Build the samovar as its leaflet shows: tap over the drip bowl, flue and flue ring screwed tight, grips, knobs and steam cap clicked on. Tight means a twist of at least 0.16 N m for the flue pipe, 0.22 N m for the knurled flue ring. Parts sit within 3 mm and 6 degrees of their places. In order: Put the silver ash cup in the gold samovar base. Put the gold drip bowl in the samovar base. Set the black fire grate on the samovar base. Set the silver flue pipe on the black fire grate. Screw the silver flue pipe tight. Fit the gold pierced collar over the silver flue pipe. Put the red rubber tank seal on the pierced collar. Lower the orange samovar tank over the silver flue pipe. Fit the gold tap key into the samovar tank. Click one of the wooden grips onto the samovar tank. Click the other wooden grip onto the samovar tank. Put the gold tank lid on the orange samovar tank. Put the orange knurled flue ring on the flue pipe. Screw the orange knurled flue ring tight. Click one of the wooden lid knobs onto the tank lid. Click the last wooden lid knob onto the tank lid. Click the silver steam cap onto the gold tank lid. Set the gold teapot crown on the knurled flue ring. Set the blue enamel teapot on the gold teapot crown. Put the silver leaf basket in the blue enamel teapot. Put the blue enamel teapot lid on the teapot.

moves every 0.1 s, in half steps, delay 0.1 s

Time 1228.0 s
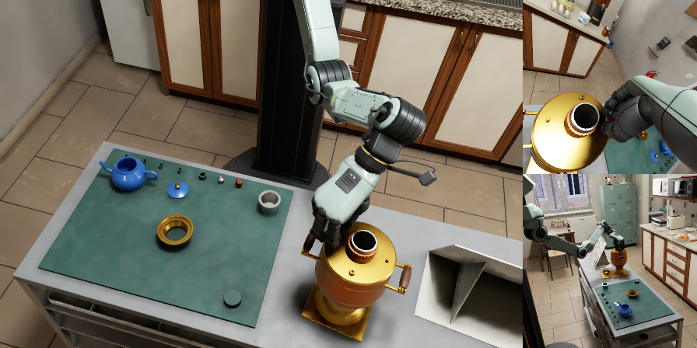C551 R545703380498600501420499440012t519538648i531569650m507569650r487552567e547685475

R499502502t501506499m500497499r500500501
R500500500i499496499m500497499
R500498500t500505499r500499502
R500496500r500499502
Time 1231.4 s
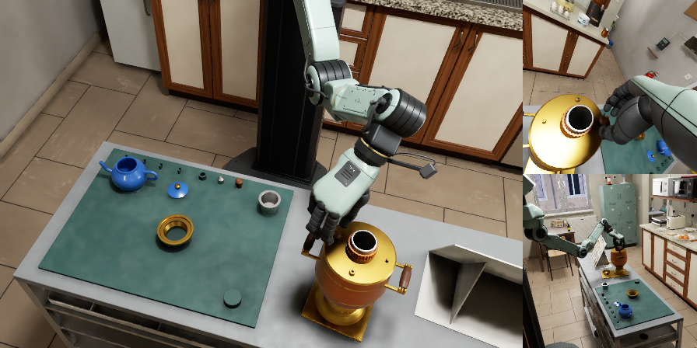C551 R543697382498600502421499439032t519531649i531581650m508581650r487548579e545686475

R450504543503482499500
R450516547502484501500
R450532552502490501500
R453544557501496498500
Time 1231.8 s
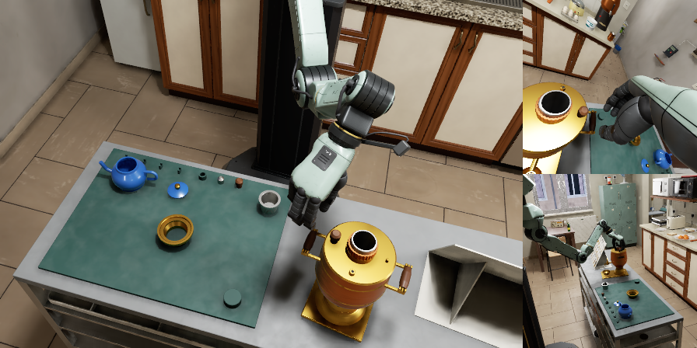C551 R533698390497600502429500430032t519531649i531581650m508581650r487548579e539694480

R453548555
R452546553502500501500
R455544551
R459544553502498501500
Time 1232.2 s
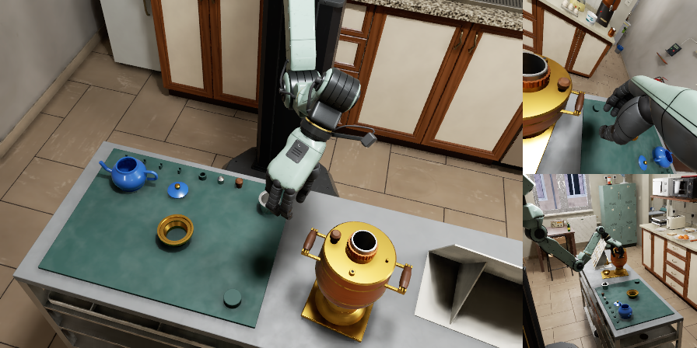C551 R523708403498600502430500428032t519531649i531581650m508581650r487548579e533705492

R464542557
R465542559
R468542563
R469540565500502500500
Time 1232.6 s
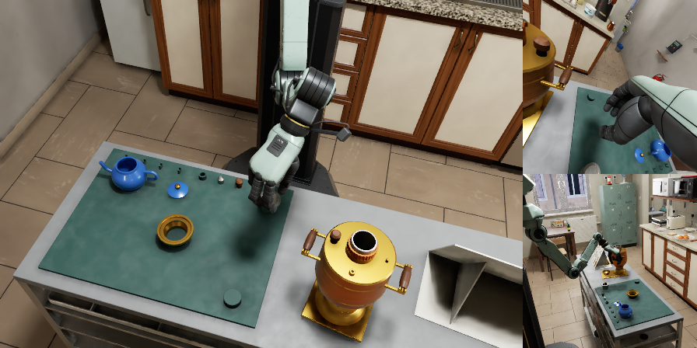C551 R513719417498600503431500428032t519531649i531581650m508581650r487548579e527716509

R471538566
R471536566
R471536566502502501500
R470538568
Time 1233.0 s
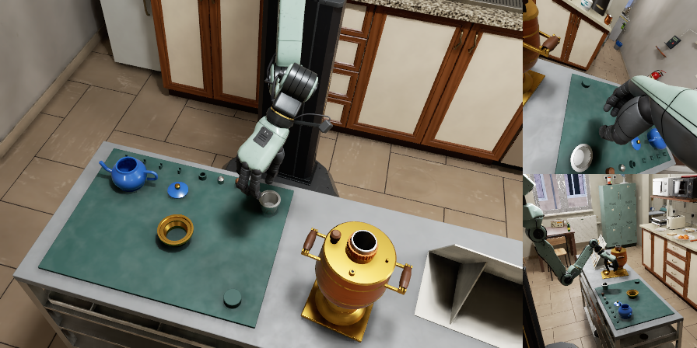C551 R507726430498600502431500428032t519531649i531581650m508581650r487548579e525722521

R471538566500502500500
R471538564500502500500
R471538564
R471536564502502501500
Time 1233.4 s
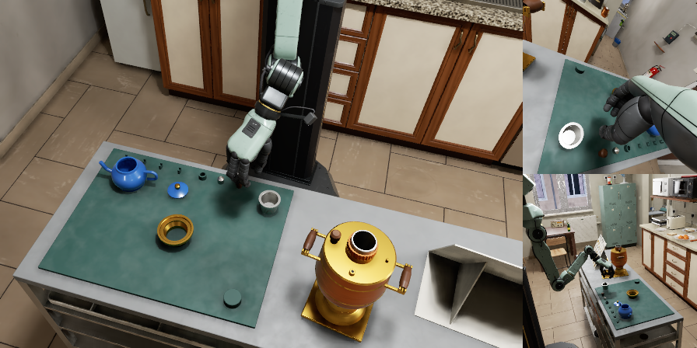C551 R500736446498600502430500429032t519531649i531581650m508581650r487548579e524727543

R474542558
R479550550
R484554537
R488554525
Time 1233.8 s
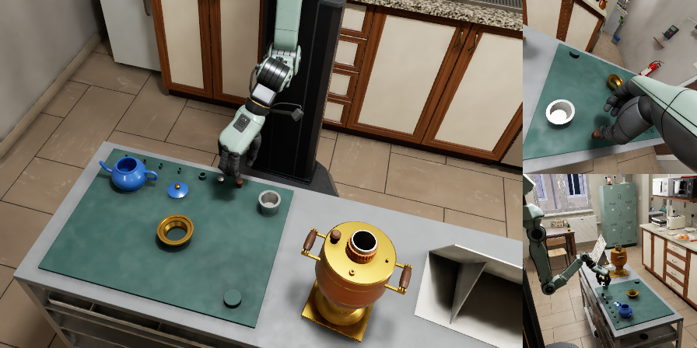C551 R495746459498600503429501430032t519531649i531581650m508581650r487548579e526727558

R492550514
R497542507
R501532503
R502524501
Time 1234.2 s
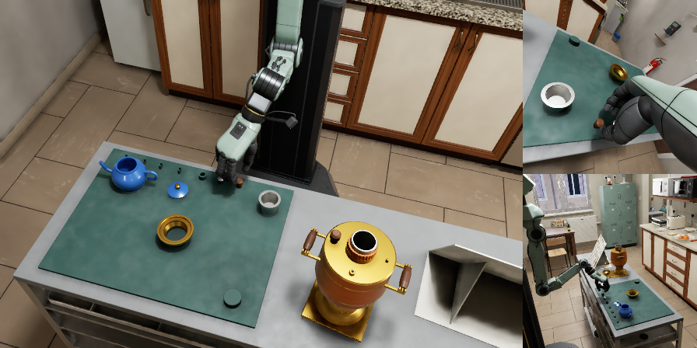C551 R493756462498600503429501430032t519531649i531581650m508581650r487548579e528727564

R501516498
R501506498
hold
hold
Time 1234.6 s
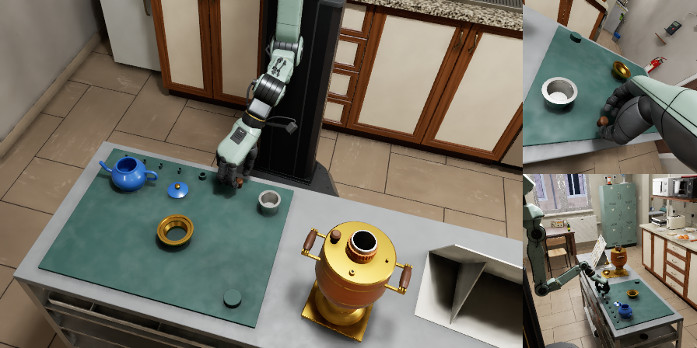C551 R494759461498600503429501430032t519531649i531581650m508581650r487548579e528727565

R502504501
R503508499
R504510500
R504510500
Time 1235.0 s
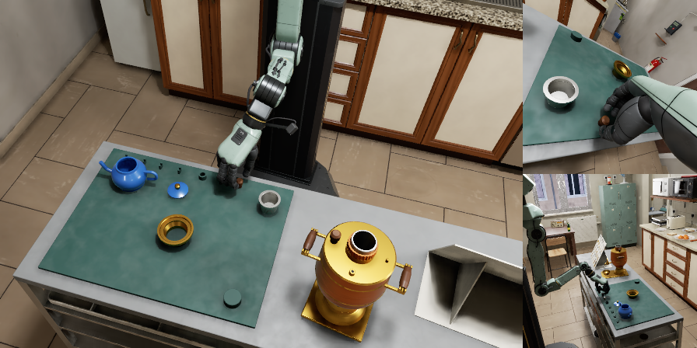C551 R494760461498600503429501430032t519531649i531581650m508581650r487548579e528727565

R502512501
R500512500
R500508500
hold
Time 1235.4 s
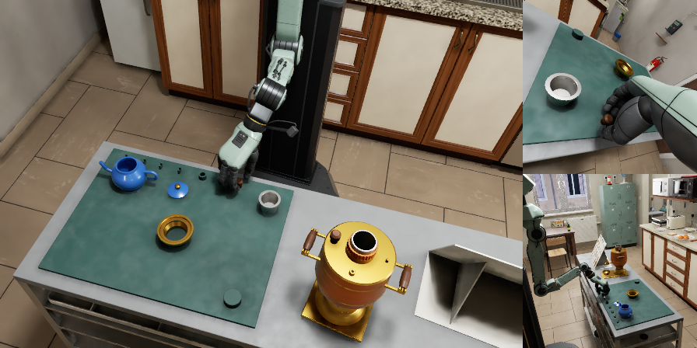C551 R495763461498600503429501430032t519531649i531581650m508581650r487548579e528727566

hold
R500500500
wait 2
Rt500505500i500495500m500496500
Rt500506500i500494500m500494500
Rt500506500i500494500m500494500
Rt500505500i500494500m500494500
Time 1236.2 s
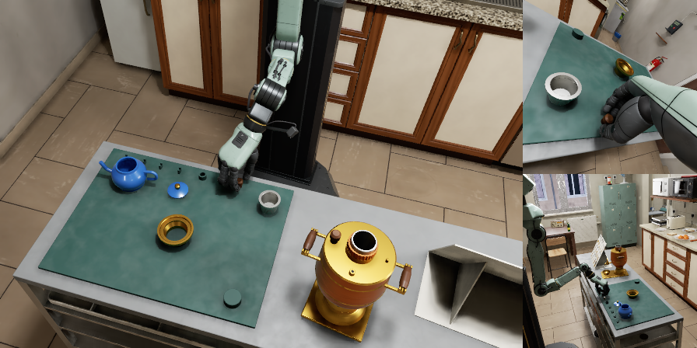C551 R495763461498600503429501430025t519534649i531578650m508578650r487548579e528727566

Rt500505500i500494500m500494500
Rt500505500i500494500m500494500
Rt500500499i499493499m500499499
Rt500506498i499498499m500497498
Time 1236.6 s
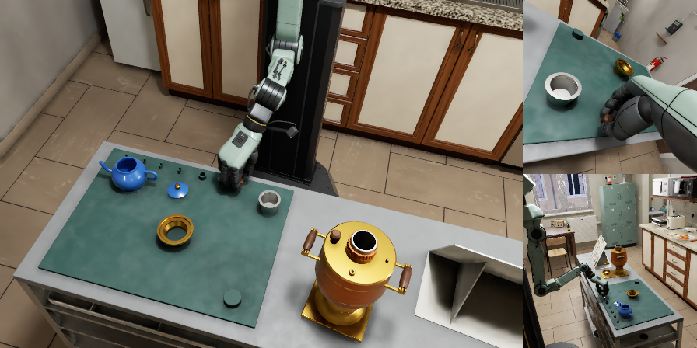C551 R495762461498600503429501430015t520538650i531571651m508573651r487548579e528727566

Rt501510497i499497499m500496498r500500497
Ri499499499r500500496
Rt501509498i499497499
R500498500r500500497
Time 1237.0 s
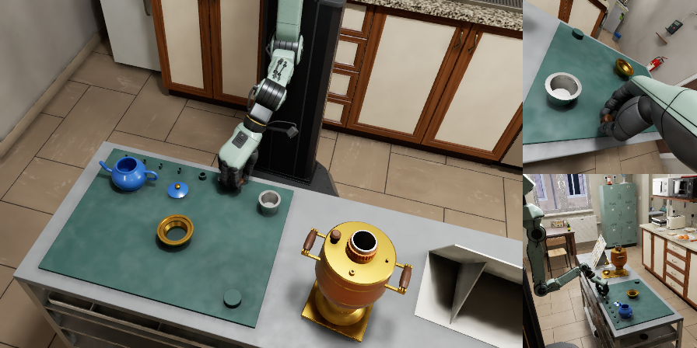C551 R495763461498600503429501430014t520539649i531571651m509572650r487549577e528727566

R498496499t500507498r500500497
R498490499
R500486500r500501497
R502484501
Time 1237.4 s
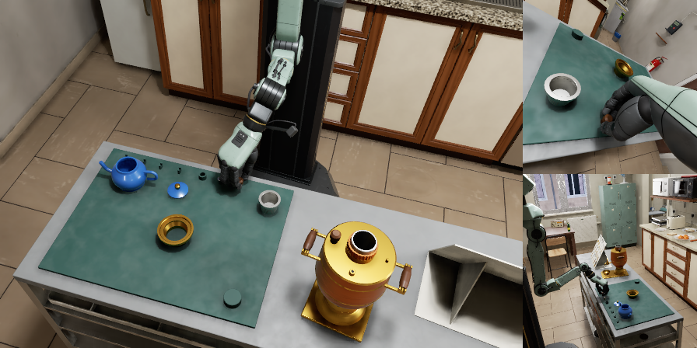C551 R494762461498600503429501430014t520539649i531571650m509572651r487549573e528727566

R502484501
R500488500r500501498
R500492500
hold
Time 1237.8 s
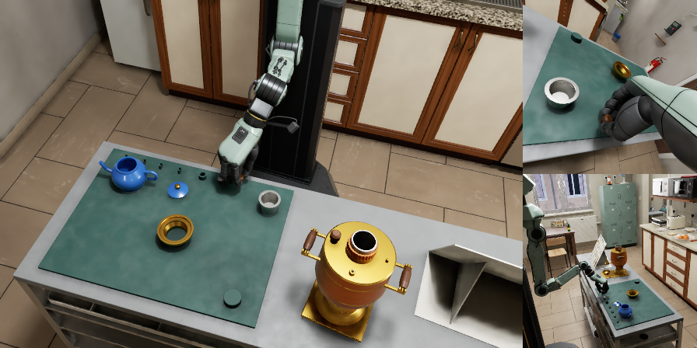C551 R495758461498600503429501430014t520539649i531571650m509572651r487550570e528727565

R500498500
hold
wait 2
R500494500
R500486500
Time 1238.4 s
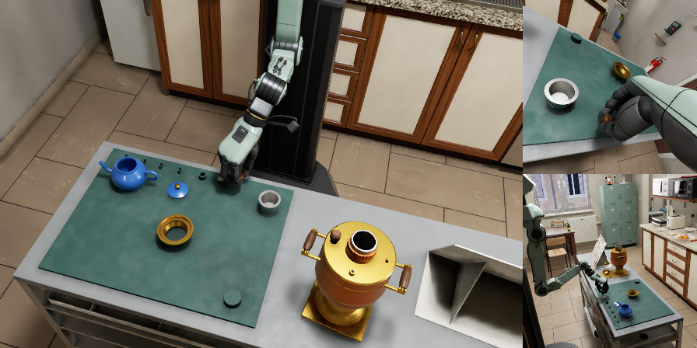C551 R495757461498600503429501430014t520539649i531571650m509572651r487550570e528727565

R501474498
R501462496
R505448491
R510440485
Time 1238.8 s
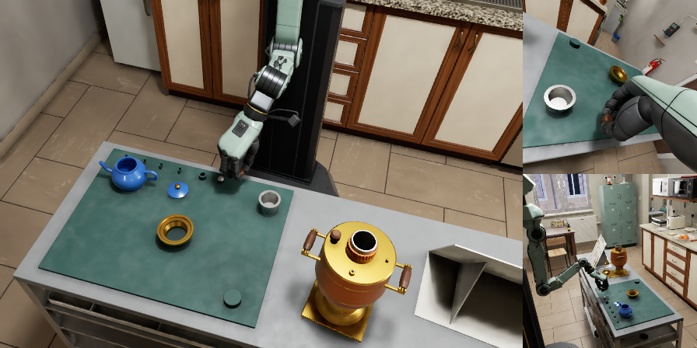C551 R495751461498600503429500430014t519539649i531571650m509572651r487550570e527727563

R523444474500498500500
R532452465500496500500t501509498m499495498r500501499
R540460457500494500500i500495498
R542466452501492498500t501510497m499494497r500501498
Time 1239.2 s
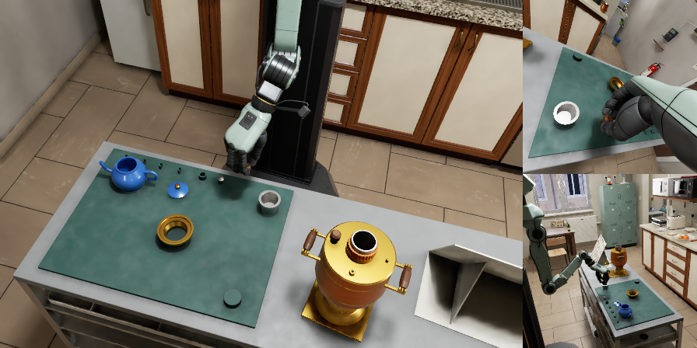C551 R500739454497600502430500428014t520539649i531571650m508572650r487551569e525727552

R544466451501492498500
R546464451500492500500i499497499
R546464451500492500500t500509498
R546464451500492500500
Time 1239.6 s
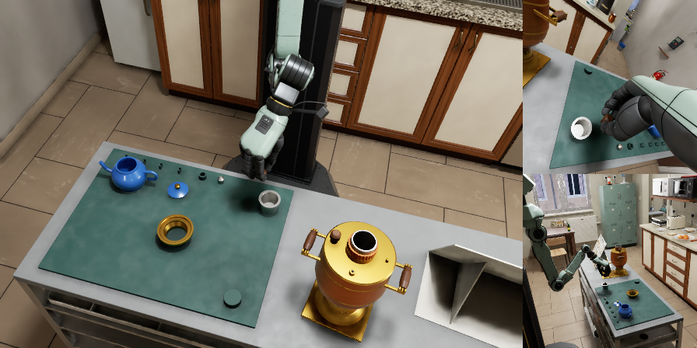C551 R512730442497600502435500424013t520539648i531570650m507572650r487552568e526725535

R546464451501492498500
R548464452501492498500
R548464452500492500500
R548462452498494499500m500495498
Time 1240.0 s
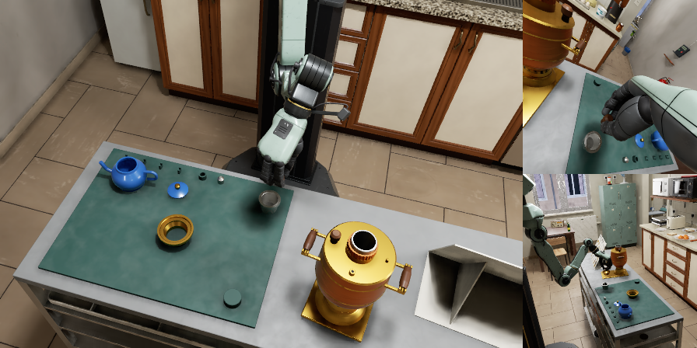C551 R522722431497600503440500420013t520539649i531570650m507572650r487552567e529721521

R549462450499494497500t499508498
R550462448500492500500
R545460449500494500500
R543460448498496499500m500496498
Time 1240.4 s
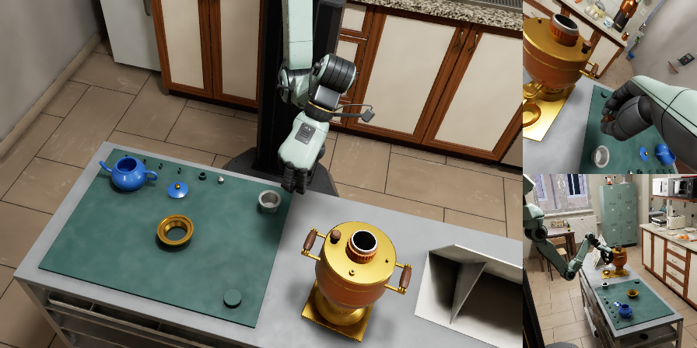C551 R532715421497600503444501417013t520539649i531570650m507572650r487552567e533717510

R542458452498496499500m500495498
R542458458500496500500
R540458457500496500500t500509497
R541458454499496497500
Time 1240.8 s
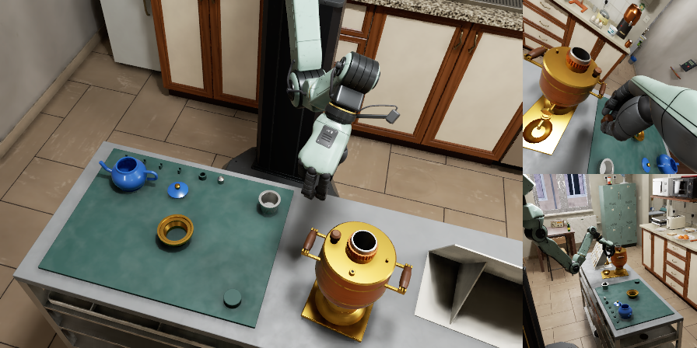C551 R541706411497600503446501416013t519539649i531570650m507572650r487552567e539709498

R544460452499496497500
R545462455498496499500t500509498
R544462452498494499500
R542462452
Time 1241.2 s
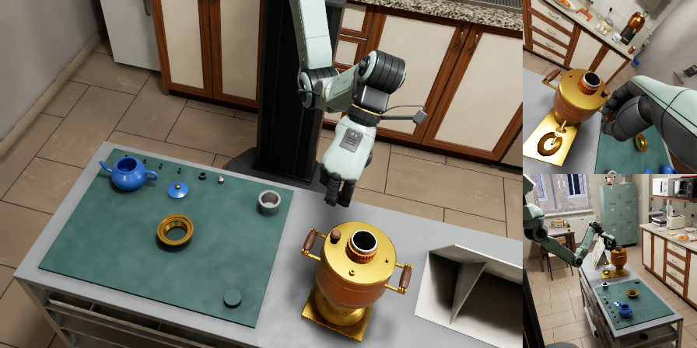C551 R551697400497600503449501414013t519540649i531570650m507572650r487552567e544700488

R543466450t500508498
R541474447t500509498
R540480445497504501500
R542486441498506499500
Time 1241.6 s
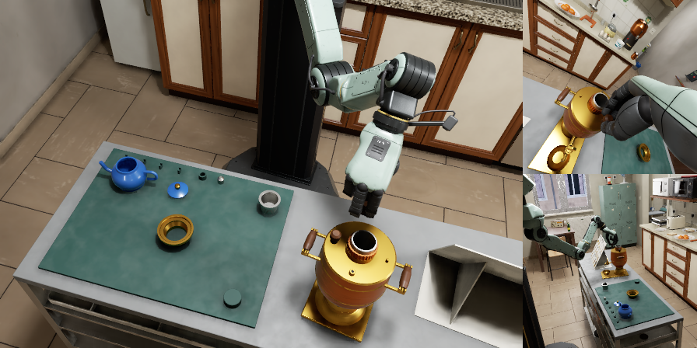C551 R560690389497600503449501414013t519540649i531570650m507572650r487552567e550689479

R542494439498506499500
R537502441498508499500
R524514447496510499500
R511524455494510498500
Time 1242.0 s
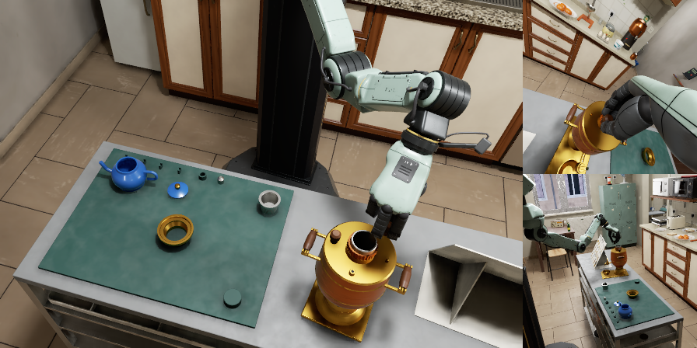C551 R569689375497600503444501417012t519540649i531570650m507572650r487552567e556676472

R502528467
R498528478496504500500
R497526490
R500522500
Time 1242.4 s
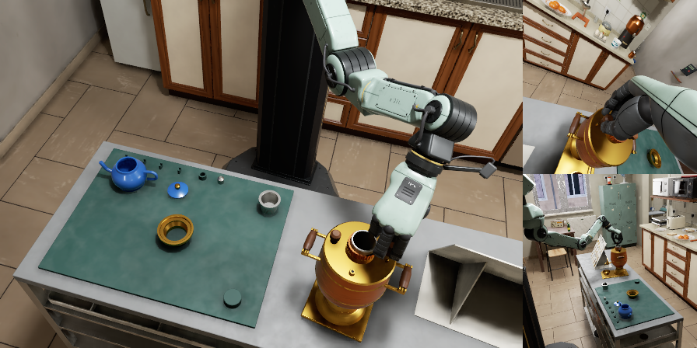C551 R569696369497600501440500420012t519540649i531570650m507572650r487552567e557672470

R499514502t499506498i499498499m501495498
R499508502r500500501
hold
Rm500496499
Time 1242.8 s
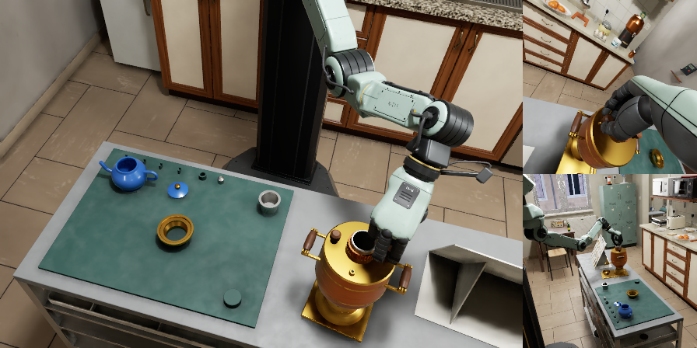C551 R569698369497600501440499420013t519539649i531570649m508572650r487552568e556674470

R500500500
hold
hold
R500502500
R503504499
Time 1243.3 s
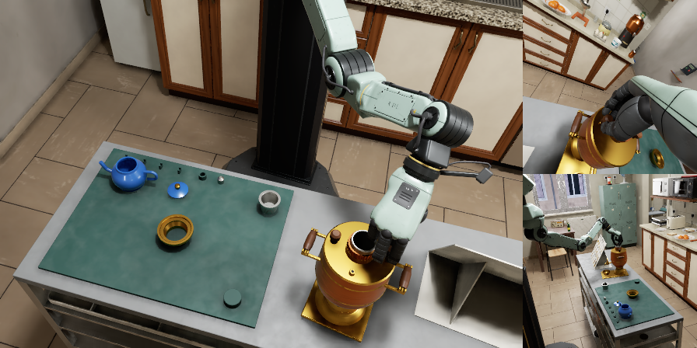C551 R569698369497600501440499420014t519539649i531570649m509573651r487552568e556674470

R503506499
R503504499
R503504499
hold
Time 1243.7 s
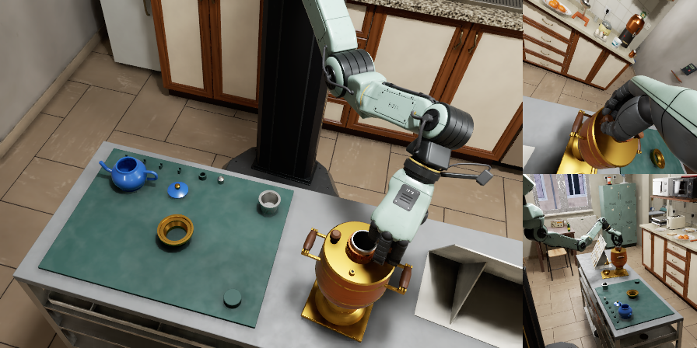C551 R570700368497600501440499420014t519539649i531570649m509573651r487552568e557674470

hold
Rt501507498i500498500m499495498r500499501
hold
hold
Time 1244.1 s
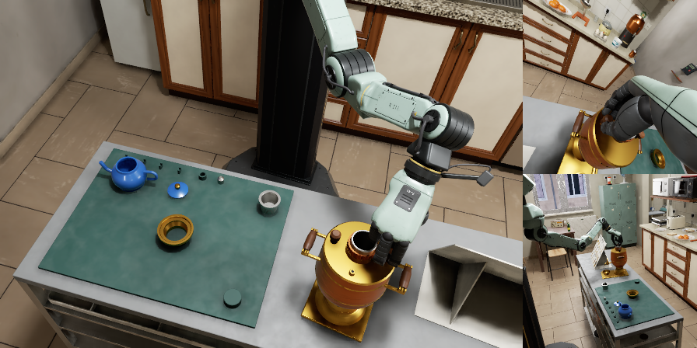C551 R570700368497600501440499420014t519539649i531570650m508573651r487551569e557674470

hold
R499502502
R499504502
R500506500
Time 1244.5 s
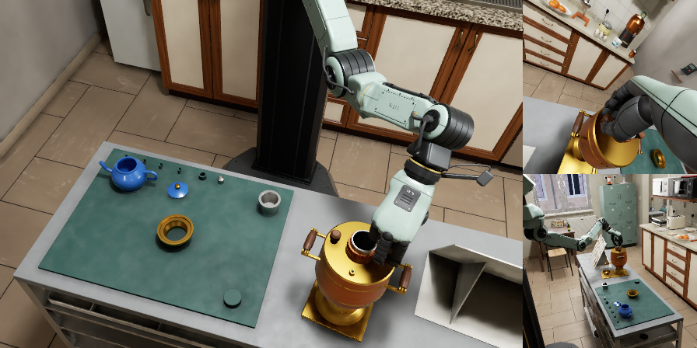C551 R570700369497600501440499420013t519539649i531570650m508573650r487551569e557674471

hold
R502504501
hold
hold
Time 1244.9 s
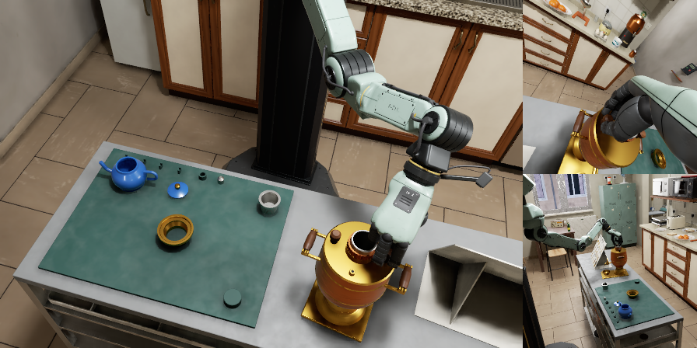C551 R570701368497600501440499420013t519540649i531570650m508573650r487551569e557674471

R500500500
hold
hold
R500500500t500509498i499496499m500494498
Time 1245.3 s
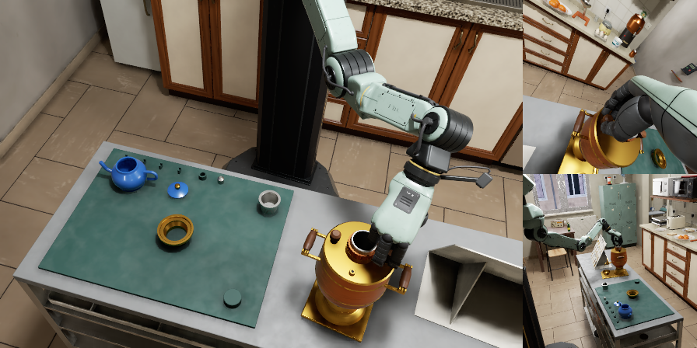C551 R570701368497600501440499420013t519540649i531570650m508573650r487551569e557674471

R500502500t501513496i499494498m500491496r500500499
R500504500t501515496i499493498r500501499
R500506500
R500506500r500501499
R500506500i498495498
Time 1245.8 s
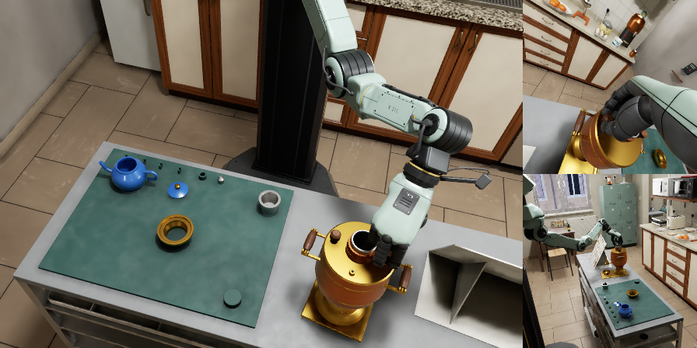C551 R570702368497600501440499420012t519540649i531569650m508572650r487552568e556675471

R500506500
R500508500t501516495i498494498m500491496
R500508500t501517495m500490496
R500510500t502518495i499493498
Rt501518494
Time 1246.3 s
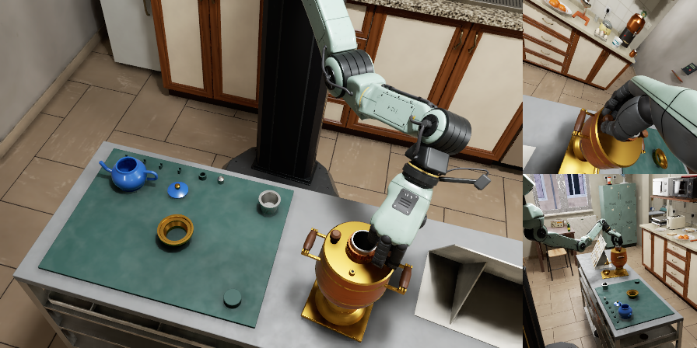C551 R570703368497600500440499420012t519540649i531569650m508572650r487552568e556675471

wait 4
Rt501514496i499495498m499492497
Rt501511497i499497499m499493498
R500506500t500509498m499494498
R500502500t500507498i499498499m500495498
R500502500t500506498i499498499
R500498500m500496498r500499501
R500496500t500506499i500499500
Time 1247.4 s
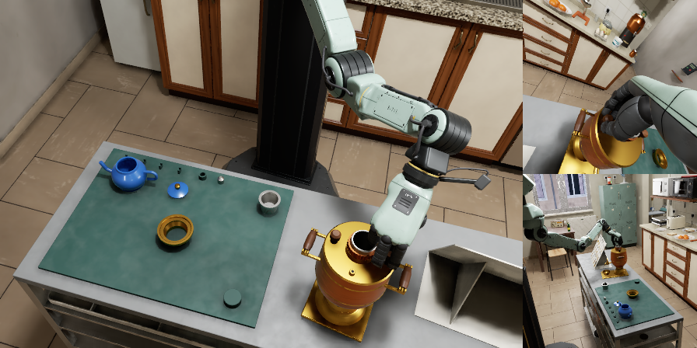C551 R570702368497600501440499420013t519539649i531570650m508572650r487551568e556675471

Rt500505499r500499502
R500494500t500504499m500496499r500499503
Rr500499503
R500494500
Rr500500502
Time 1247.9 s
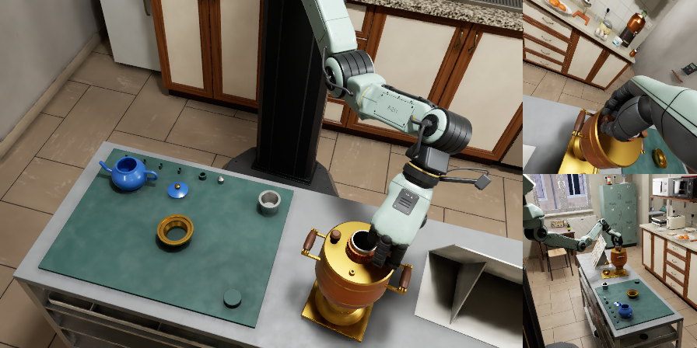C551 R570702368497600501440499420014t519539649i531570650m508572651r487550572e556675471

R500496500
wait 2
Rt500503500i500499500m500498499
Rt500501500i500501500m500501500
Rt500499500
Ri500501500m500501500
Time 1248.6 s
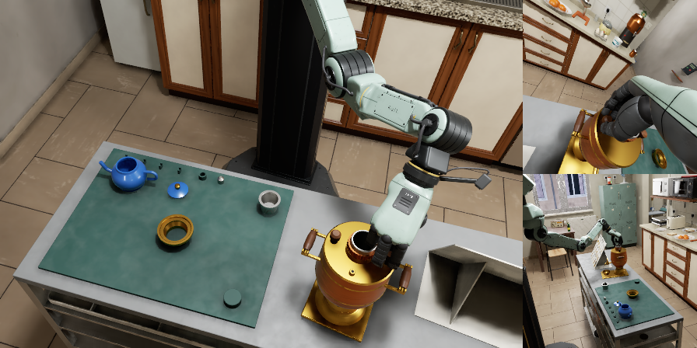C551 R570702368497600501440499420015t519538649i531571650m508573651r487550573e556675471

Rt500499500i500501500m500501500
Rt500499500i500502500m500501500
Rt500495500i500505500m500505500
Rt500493500i500509500m500507500r500499503
Rt501495500m500505499r500499505
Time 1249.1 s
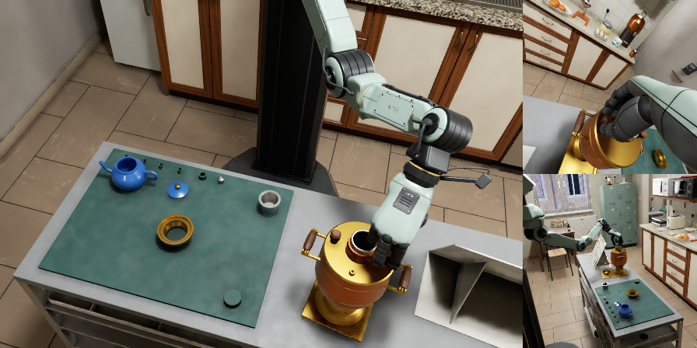C551 R570702368497600501440499420023t519534649i531575650m508577651r487550573e556674471

Rt501498500r500499505
Ri499501500
Rr500499502
Rt500501500
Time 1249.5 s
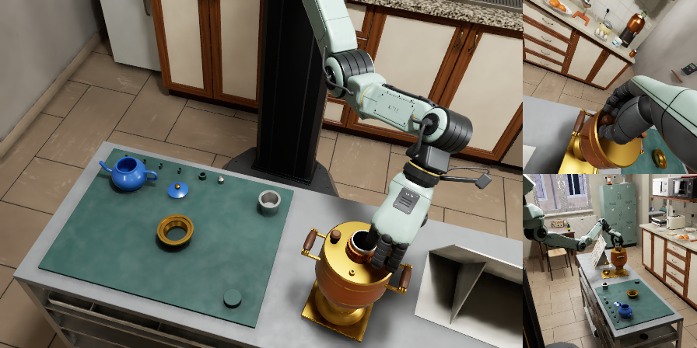C551 R570702368497600501440499420031t519531649i531581650m508581650r487549578e556674471

Rr500500501
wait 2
R500492500
R502482501
R499472504
R494464511
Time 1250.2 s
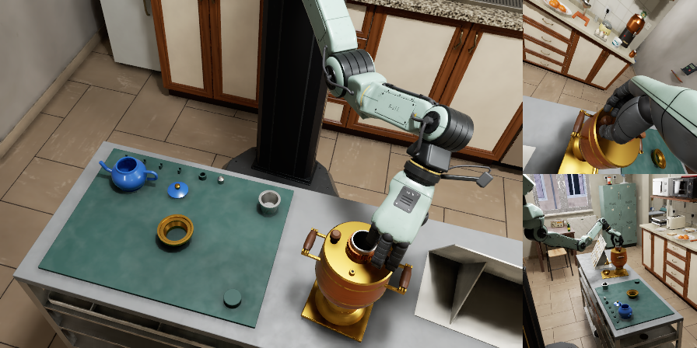C551 R570699369497600501440499420030t520532649i530581650m508581650r487548580e557673470

R486464527500496500500
R479468543502492501500
R472482562504492501500
R467494571504492500500
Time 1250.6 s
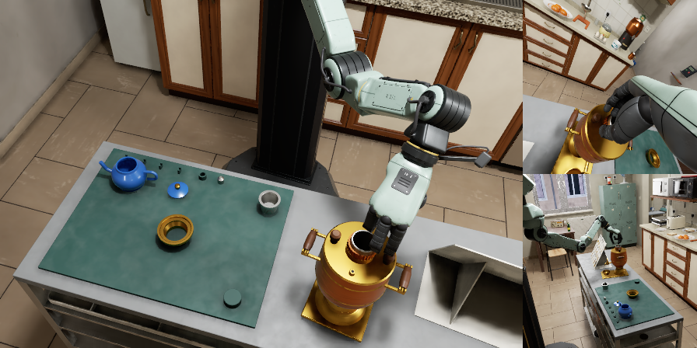C551 R568692374497600501443499418030t520532649i530581650m508581650r487548580e555677472

R460508572503494499500
R455516568502496501500
R448528564504500501500
R441536559
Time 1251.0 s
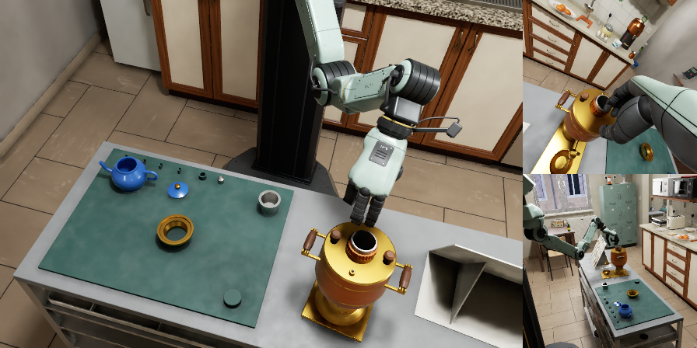C551 R558694391498600501447499415030t520532649i530581650m508581650r487548580e549693482

R441540555502504501500
R441540555
R441538555502504501500
R440536556
